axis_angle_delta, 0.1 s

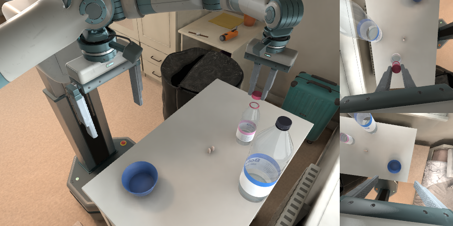R 580 -162 349, 0 0 -100, 0 -100 0, 128. L 755 256 244, 0 0 -100, -100 -9 0, 31. Camera 946 -365 749, -48 51 -71, 74 67 -2

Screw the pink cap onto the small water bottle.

right position: 0.0 0.0 0.0
left position: 0.1 0.0 -0.5; gripper: 2.2
